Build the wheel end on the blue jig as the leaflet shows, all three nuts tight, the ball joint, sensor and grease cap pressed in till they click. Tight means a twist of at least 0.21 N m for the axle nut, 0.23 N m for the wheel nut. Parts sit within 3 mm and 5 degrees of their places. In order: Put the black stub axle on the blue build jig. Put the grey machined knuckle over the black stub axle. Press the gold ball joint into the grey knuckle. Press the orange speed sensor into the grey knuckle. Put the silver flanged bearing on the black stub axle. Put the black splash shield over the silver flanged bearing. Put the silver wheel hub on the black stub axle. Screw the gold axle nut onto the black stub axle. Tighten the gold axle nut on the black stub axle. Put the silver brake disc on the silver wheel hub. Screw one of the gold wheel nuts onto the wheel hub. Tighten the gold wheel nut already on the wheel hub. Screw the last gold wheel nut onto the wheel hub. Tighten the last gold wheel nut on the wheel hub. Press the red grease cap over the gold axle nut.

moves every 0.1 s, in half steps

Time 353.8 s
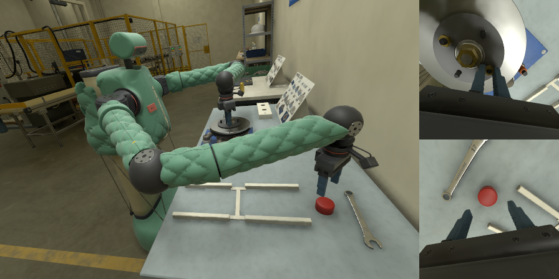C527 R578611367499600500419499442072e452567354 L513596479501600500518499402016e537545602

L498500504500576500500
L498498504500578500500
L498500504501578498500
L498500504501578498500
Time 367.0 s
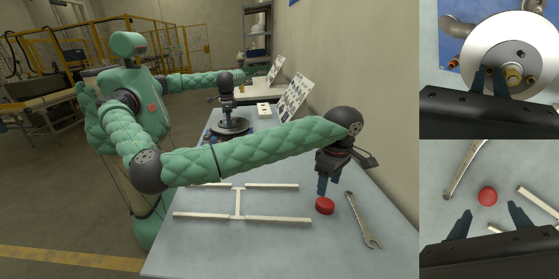C527 R578611366499600500419499442072e452567354 L513596478500600500520500598016e538557601

L496498505502600501500
L496498505502602501500
L496498505502598501500
L495498506501580503500
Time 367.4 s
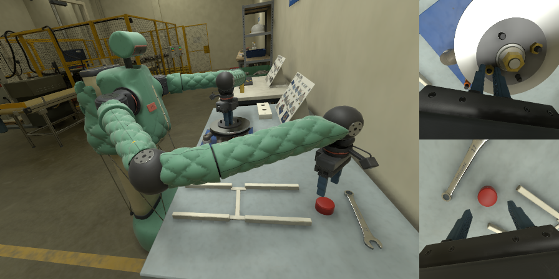C527 R578611366499600500419500442072e452566354 L513596478501600501581499559016e538558600

L497498507499560502500
L497498505500540500500
L497498505502526501500
L497498505502514501500
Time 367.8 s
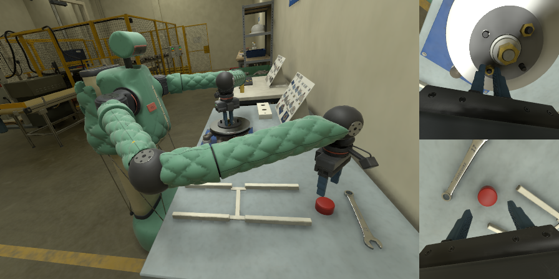C527 R578610367499600500419500442072e452566354 L513596478500600500596500529016e538559601

hold
hold
L498498504500500500500
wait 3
L499498502500500500500
hold
hold
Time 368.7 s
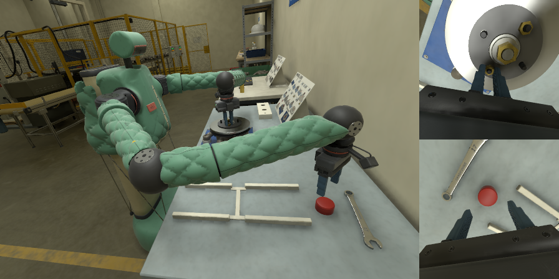C527 R578610367499600500419500442072e452567354 L513596478500600500596500527016e538559601

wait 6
L499498502500500500507
hold
hold
hold
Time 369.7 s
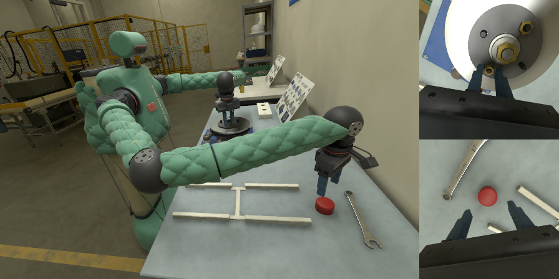C527 R578611367499600500419499442072e452567354 L513597478500600500596500527023e538559600

L496494503
L496486505
L497484505501492498500
L498490504503474499500
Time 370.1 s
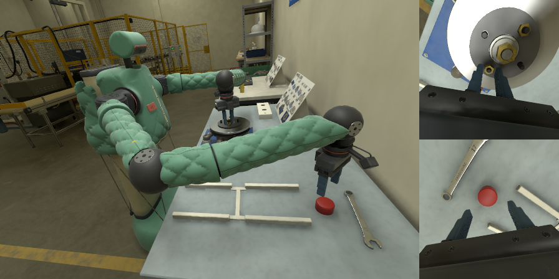C527 R578610367499600500419500442072e452567354 L513595479500600500595499531023e538558600

L499496502500448500500
L499498502500422500500
L498498504500406500500
L496498503500402500500e501502498
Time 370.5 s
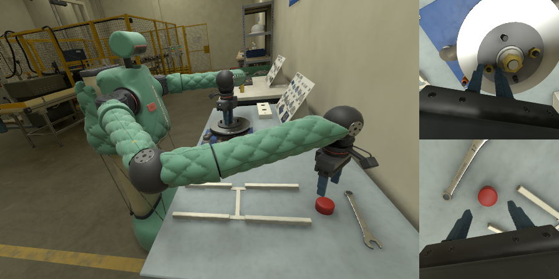C527 R578610367499600500419499442072e452567354 L513595478500600501561500579023e538558600

L497496501498400499500
L499494502500400500500
L499494502500400500500
L496498503500400500500
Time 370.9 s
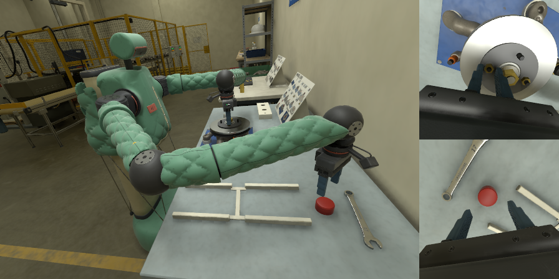C527 R578610367499600500419500442072e452567354 L513594478500600500491500600023e538557600

L496498503501400498500e501498498
L499498502501400498500
L499498502500402500500
L496500503500402500500
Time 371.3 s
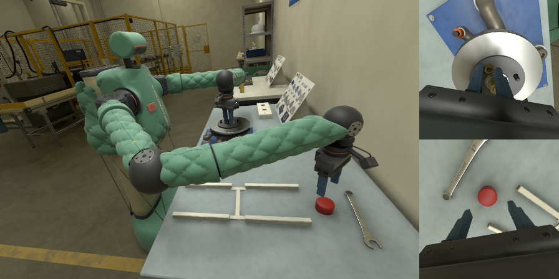C527 R578611367499600500419499442072e452567354 L513595478500600500425499566023e538556600

L499496502500400500500e501502498
L499496502498398499500
L498498504500400500500
L496496503500400500500
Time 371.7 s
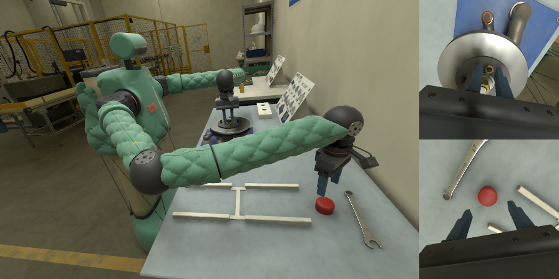C527 R578610367499600500419500442072e452567354 L514595479500600500400500497023e538556601

L496498503500402500500e500498496
L499498502501398498500
L499496502501402498500
L497498501498400499500
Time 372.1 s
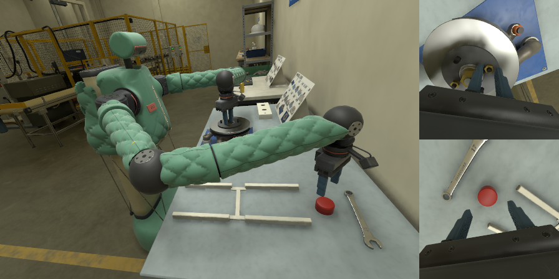C527 R578611367499600500419499442072e452567354 L513595479500600501429501430023e538554600

L497496501498400499500
L498496504500400500500e501498498
L498496504500400500500
L499496502498398499500
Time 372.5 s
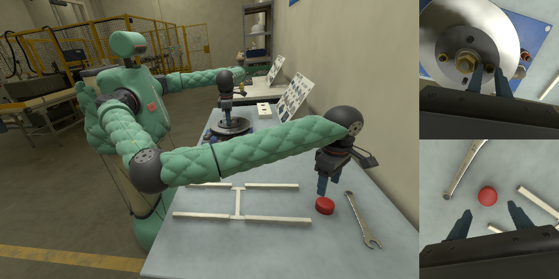C527 R578610367499600500419500442072e452566354 L513595479500600501497501400023e538553601

L497498501498400499500
L498496504500402500500e501500498
L498496504500410500500
L497498501500432500500
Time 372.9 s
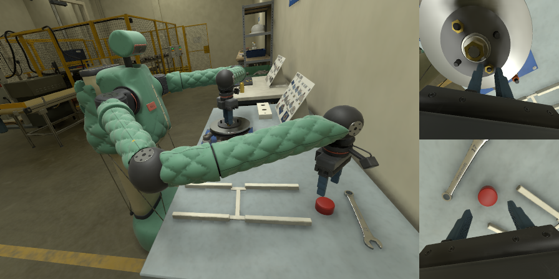C527 R578610367499600500419499442072e452566354 L513594479500600501561500421023e538552601

L497502501500456500500
L499506502
L498510504
L498506504500500500500
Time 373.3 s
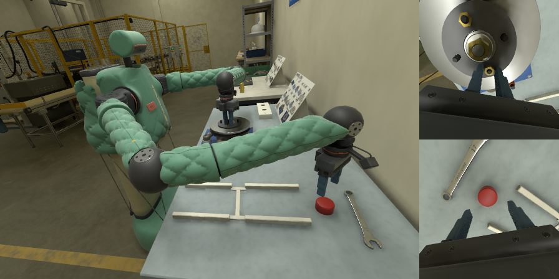C527 R578611367499600500419499442072e452566354 L513596479500600501571501430023e538553601

hold
hold
L497496501498500499497
hold
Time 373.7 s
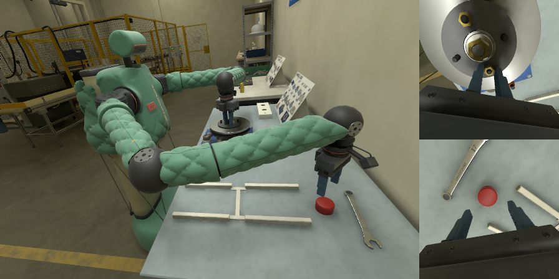C527 R578610367499600500419500442072e452566354 L513596479500600500571500430020e538553601

L498496504500500500497
L498498504500500500497
L499498502500500500497
L499498502500500500497
hold
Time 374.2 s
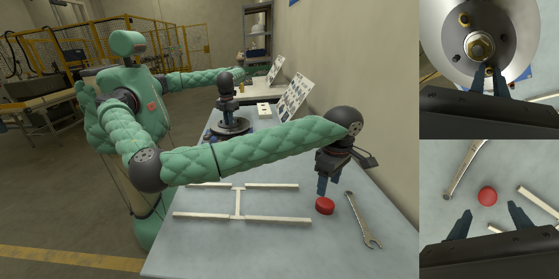C527 R578610367499600500419500442072e452566354 L513596479500600500571500430017e538553601

L496498503500500500497
L498498504500502500500
L498498504500514500500
L499496502500530500500
L499496502500560500500e503504495
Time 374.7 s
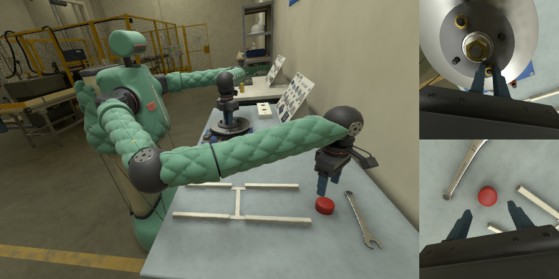C527 R578611366499600500419500442072e452566354 L513596479500600500563500422016e538553601

L499496502500584500500
L499496502500594500500
L498496504500598500500
L498496504500600500500e502506496
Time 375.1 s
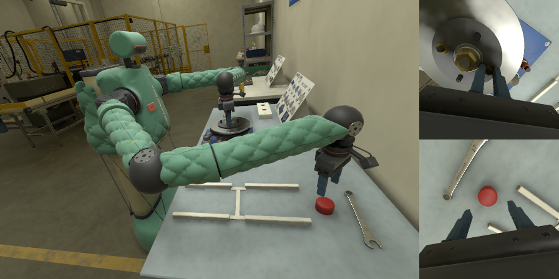C527 R578610367499600500419500442072e452566354 L513596479500600500501500400016e538554601

L498498504500600500500
L498498504500600500500
L498498504500598500500
L498498504500598500500e501506494
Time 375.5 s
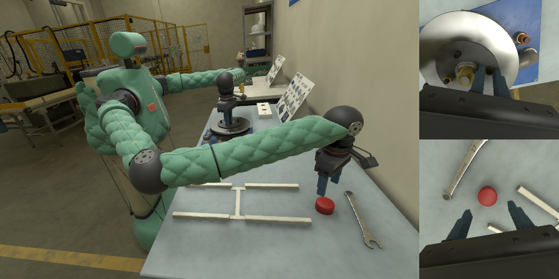C527 R578610366499600500419500442072e452567354 L513596479500600500433500426016e538555601

L498498504500598500500
L498498504500600500500
L498498504500600500500
L498498504500600500500e500508496
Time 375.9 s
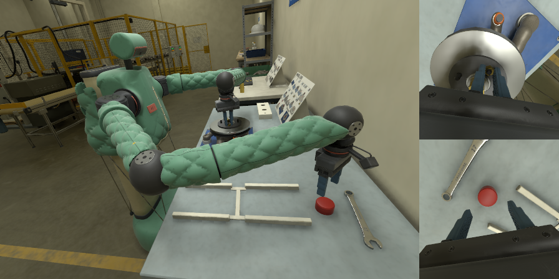C527 R578610366499600500419500442072e452567354 L514597478500600500400500491016e538556601

L498498504500598500500
L498498504500598500500
L498498504501598498500
L498498504501598498500
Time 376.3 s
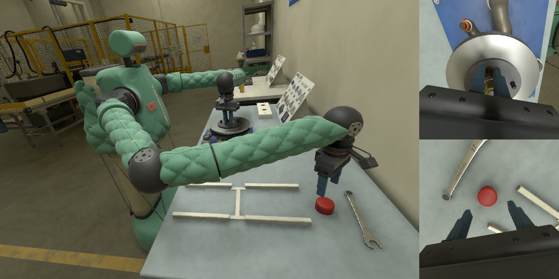C527 R578611366499600500419499442072e452566354 L513597478500600500421500561016e538557601

L498498504502598501500
L498498504502598501500e501504494
L498498504500598500500
L498498504500596500500
